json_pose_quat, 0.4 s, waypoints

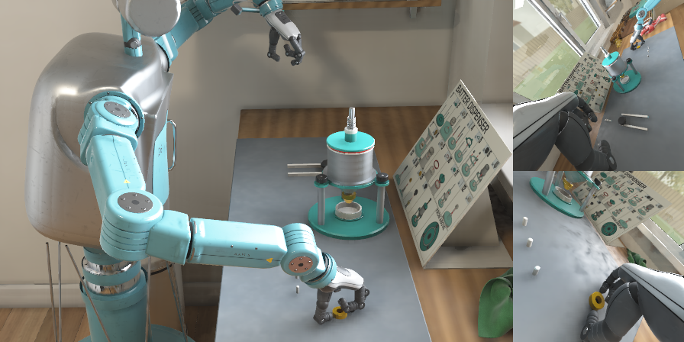R 547 -426 6, 0 0 -100, 86 50 0, 23, tips 17 20 107, 17 73 108, 7 44 74. L 449 290 271, 0 0 -100, -76 65 0, 25, tips 17 -19 107, 16 -74 108, 6 -44 74. Base. Camera 448 -1522 865, -4 89 -45, 100 3 -3
{"right": {"position": [0.547, -0.426, 0.006], "rotation": [0.000, 0.498, 0.867, 0.000], "gripper": 0.023, "thumb": [0.017, 0.020, 0.107], "index": [0.017, 0.073, 0.108], "middle": [0.007, 0.044, 0.074]}, "left": {"position": [0.449, 0.290, 0.271], "rotation": [0.001, -0.421, 0.907, 0.002], "gripper": 0.025, "thumb": [0.017, -0.019, 0.107], "index": [0.016, -0.074, 0.108], "middle": [0.006, -0.044, 0.074]}, "base": [0.000, 0.000, 0.000]}

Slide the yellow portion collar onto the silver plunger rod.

{"right": {"rotation": [-0.003, 0.500, 0.866, 0.002], "gripper": 0.005, "thumb": [0.017, 0.031, 0.107], "index": [0.018, 0.063, 0.107]}, "left": {"rotation": [-0.003, -0.421, 0.907, 0.002], "middle": [0.006, -0.044, 0.073]}, "base": [0.001, 0.000, 0.000]}
